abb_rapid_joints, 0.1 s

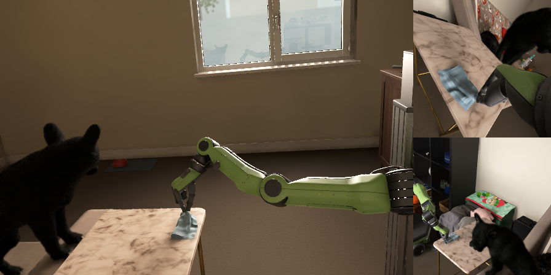R joints 126 108 41 -96 -56, -111 -806 640, 5 -3 -100, 48 -88 5, 0, tips 15 39 125, 16 53 126, 6 45 63, -10 43 56. Torso joints 230. Camera 953 -524 1221, -94 -16 -29, -14 99 -10
MoveAbsJ [125.6,107.7,41.1,-95.7,-56.4], vmax, fine, tool0;
g_MoveTo 0.0;
Set_thumb [15.0,39.0,125.1];
Set_index [16.3,53.0,126.0];
Set_middle [6.1,44.9,62.7];
Set_ring [-10.1,43.0,55.6];
Set_torso [229.7];

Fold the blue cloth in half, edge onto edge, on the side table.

MoveAbsJ [125.2,107.5,41.2,-95.7,-56.3], vmax, fine, tool0;
g_MoveTo 0.4;
Set_thumb [16.0,52.0,120.8];
Set_index [18.3,40.0,121.3];
Set_middle [6.1,44.9,62.6];
Set_ring [-10.1,43.0,55.5];
